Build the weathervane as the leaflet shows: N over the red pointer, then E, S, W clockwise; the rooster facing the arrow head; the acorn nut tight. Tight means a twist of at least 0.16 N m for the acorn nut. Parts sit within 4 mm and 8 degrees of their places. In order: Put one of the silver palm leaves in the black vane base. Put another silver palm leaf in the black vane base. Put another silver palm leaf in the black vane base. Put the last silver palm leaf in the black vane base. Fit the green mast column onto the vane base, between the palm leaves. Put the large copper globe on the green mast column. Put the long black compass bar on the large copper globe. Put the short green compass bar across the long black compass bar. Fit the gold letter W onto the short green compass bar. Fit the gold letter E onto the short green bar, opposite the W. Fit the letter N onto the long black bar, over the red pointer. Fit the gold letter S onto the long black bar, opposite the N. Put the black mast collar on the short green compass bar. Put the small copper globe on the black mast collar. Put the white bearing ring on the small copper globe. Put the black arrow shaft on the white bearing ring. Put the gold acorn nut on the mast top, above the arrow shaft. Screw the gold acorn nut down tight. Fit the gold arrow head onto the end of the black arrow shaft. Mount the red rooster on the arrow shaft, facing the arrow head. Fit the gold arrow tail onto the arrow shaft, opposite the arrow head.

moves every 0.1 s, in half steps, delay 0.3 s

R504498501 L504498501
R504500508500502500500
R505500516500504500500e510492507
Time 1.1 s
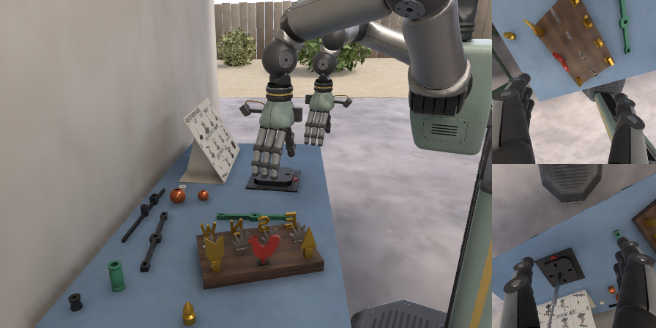C521 R559592546500600500450500413126t500425645i523574647m500574647r477574647e599510606 L515578452500600500550500587126t500576645i523426647m500426647r477426647e561489395

R513502533500510500500e526478518
R517502553500514500500e544468528
R524502572499520502500e558458535
R528500584499522502500e570452536
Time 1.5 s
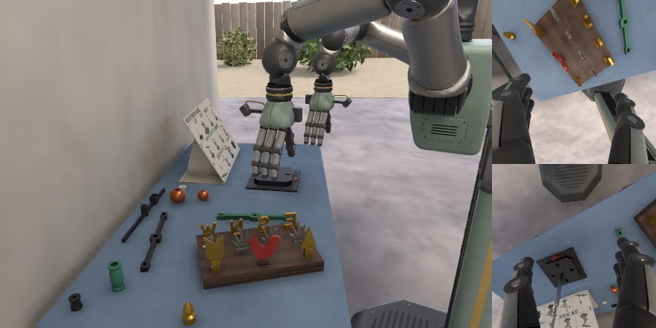C521 R560592549500600500447500415126t500425645i523574647m500574647r477574647e601507608 L515578452500600500550500587126t500576645i523426647m500426647r477426647e561489395

R528498591500524500500e574452531
R529500595500526500500e573468533
R532500594500526500500e569492540
R535500590500526500500e566510544
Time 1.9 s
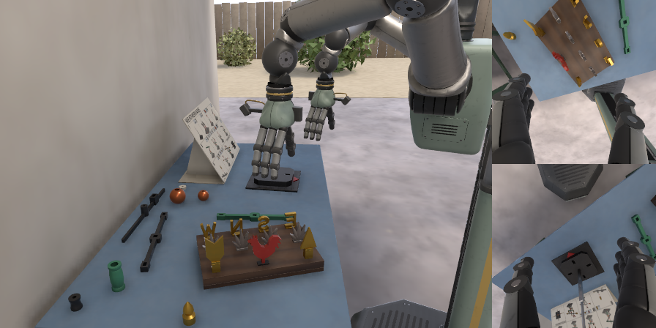C521 R564593564500600500436500423126t500425645i523574647m500574647r477574647e612500614 L515578452500600500550500587126t500576645i523426647m500426647r477426647e561488395

R538502587500524500500e563516540 L502498501
R538502587500524500500e564516537
R540504588500526500500e563518532
R542506586503526499500
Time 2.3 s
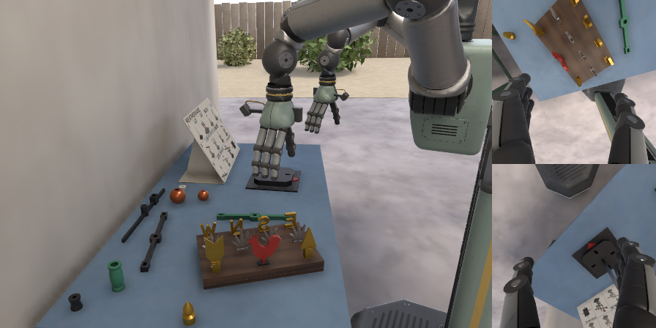C521 R572593587500600500420500439126t500425645i523574647m500574647r477574647e632498625 L515578452500600500550500587126t500576645i523426647m500426647r477426647e561489395

R542504586503526499500
R543504585500524500500
R545504585500526500500
R549504586502526501500e562522515
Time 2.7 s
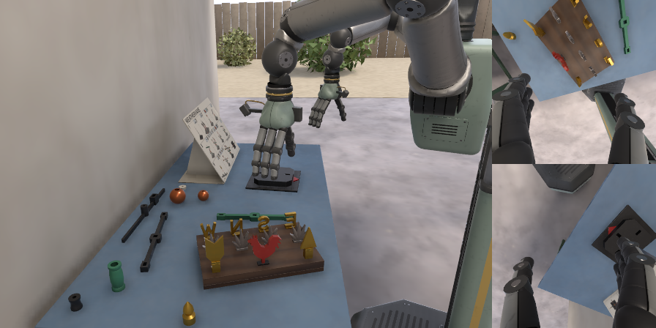C521 R581594606500600500410500456126t500425645i523574647m500574647r477574647e647503632 L515578452500600500550500587126t500576645i523426647m500426647r477426647e561489395

R547502577502522501500e554516508
R542502566500520500500
R531502549501516498500
R519500533503512499500
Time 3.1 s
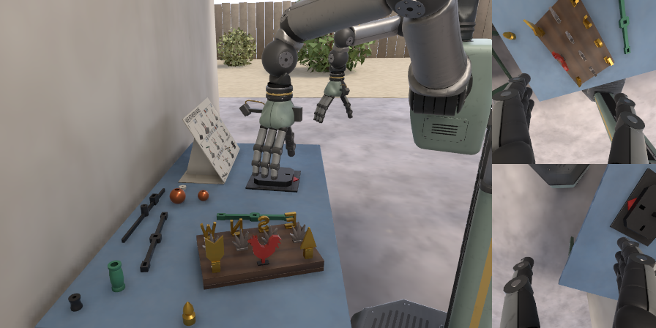C521 R590595625500600500404499473126t500425645i523574647m500574647r477574647e662508636 L515578452500600500550500587126t500576645i523426647m500426647r477426647e561489395

R510500516
hold
R502498501
hold
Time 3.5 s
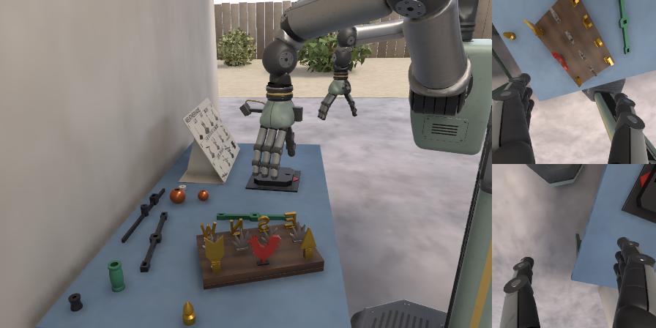C521 R595596633500600500402500482126t500425645i523574647m500574647r477574647e667511637 L515578452500600500550500587126t500576645i523426647m500426647r477426647e561489395

hold
hold
hold
R503496497
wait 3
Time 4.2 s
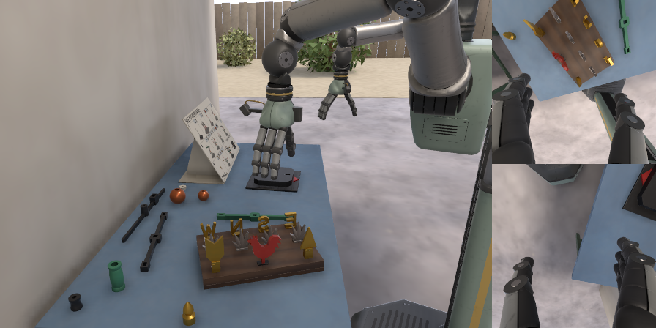C521 R595596633500600500402500482126t500425645i523574647m500574647r477574647e667511637 L515578452500600500550500587126t500576645i523426647m500426647r477426647e561489395

R500496500 L503496499
R500488500e496486499 L503488499e497488501
R503476499e498474499 L503476499e497474503
R503464499e498464499 L503464499e497464503
R503456499e498460499 L503454499e499458504
R503448499e498456499 L503446499e501454504
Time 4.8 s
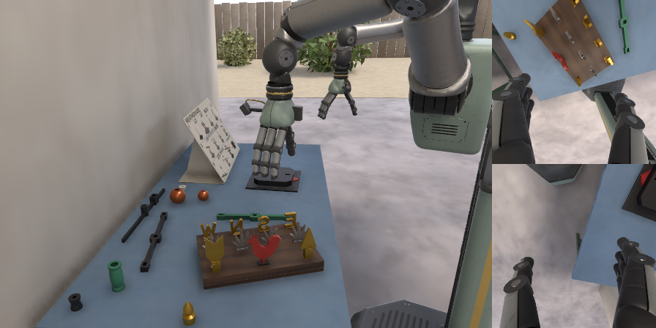C521 R595594633500600500402500482126t500425645i523574647m500574647r477574647e667508637 L515576452500600500550500587126t500576645i523426647m500426647r477426647e561486395

R503450499e498456499 L503450499e501454504
R503454499e498456499 L500454500e499456504
R503462499e496460501 L503462499e497460503
R501462498e496462501 L503462499e497460503
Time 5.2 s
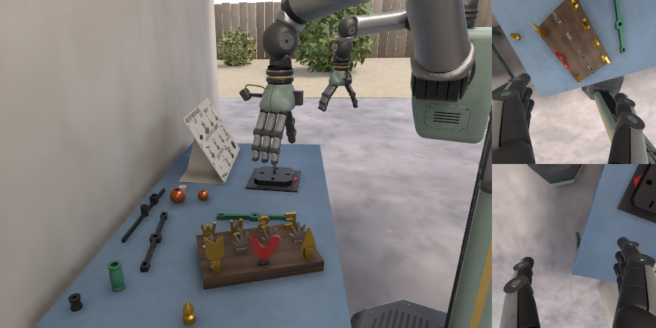C521 R595584633500600500402500482126t500425645i523574647m500574647r477574647e667499637 L515566452500600500550500587126t500576645i523426647m500426647r477426647e562477395

R500456500e496458499 L503456499e497458503
R503458499e498458499 L503458499e497458503
R503460499e498460499 L503460499e497460503
R503462499e497462501 L503462499e497460503
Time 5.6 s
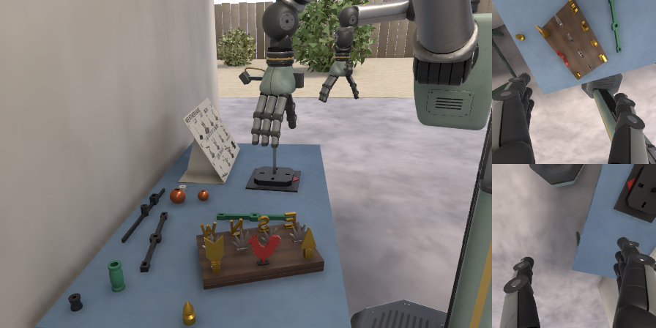C521 R595575633500600500402500482126t500425645i523574647m500574647r477574647e667490637 L515557452500600500550500587126t500576645i523426647m500426647r477426647e562468396

R503460499e496460501 L503460499e497460503
R503460499e498460499 L503460499e497460503
R503460499e498460499 L503460499e497460503
R503462499e496462501 L503462499e497460503
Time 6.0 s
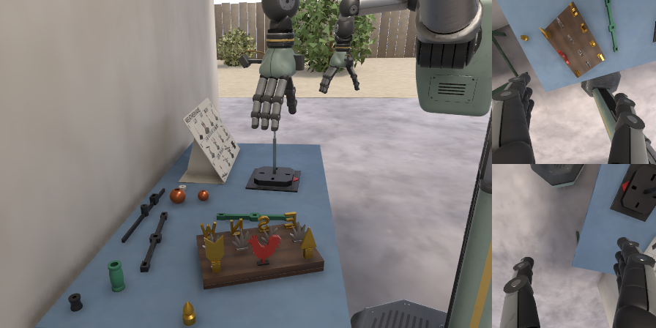C521 R595566633500600500402500482126t500425645i523574647m500574647r477574647e667481637 L515549452500600500550500587126t500576645i523426647m500426647r477426647e562459396

R503456499e496458501 L503458499e497458503
R503458499e496458501 L503458499e497458503
R501458498e496458499 L503458499e497458503
R502464501e496460501 L503464499e495462503
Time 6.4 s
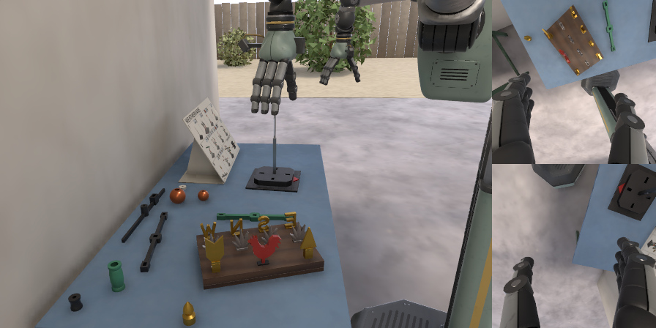C521 R595558632500600500402500482126t500425645i523574647m500574647r477574647e667472637 L515540452500600500550500587126t500576645i523426647m500426647r477426647e562450395

R502472501e496464501 L501472498e491466501
R503484499e496478501 L501484498e493478502
hold
hold
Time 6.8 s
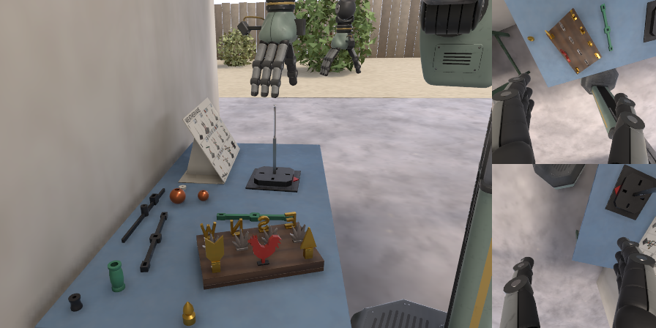C521 R595549633500600500402500482126t500425645i523574647m500574647r477574647e667464637 L515532452500600500550500587126t500576645i523426647m500426647r477426647e561442395

hold
hold
hold
B502501497
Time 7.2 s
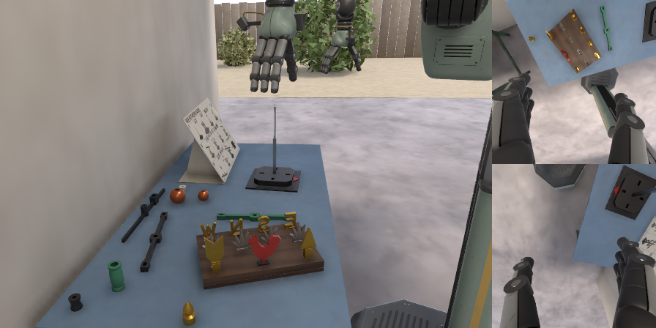C521 R595548633500600500402500482126t500425645i523574647m500574647r477574647e667463637 L515531452500600500550500587126t500576645i523426647m500426647r477426647e561441395

B507503485
B514506468
B522509452
L497500503 B528511441
B531512435
